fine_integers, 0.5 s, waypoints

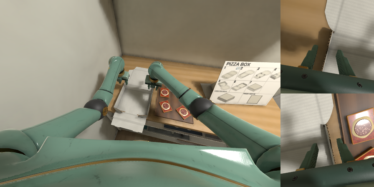R 523 -67 948, 13 -3 -99, -18 -98 0, 45. L 564 161 947, 14 -2 -99, -18 -98 -1, 45. Base. Camera 98 4 1512, 55 3 -84, 5 -100 0
52324,-6702,94770,31045,-2838,2134,4511,56425,16140,94750,31145,-2875,2218,4468,0,0,0

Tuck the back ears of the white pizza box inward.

52223,-6703,94829,31046,-2838,2154,4511,56326,16134,94812,31146,-2876,2238,4468,970,-120,0
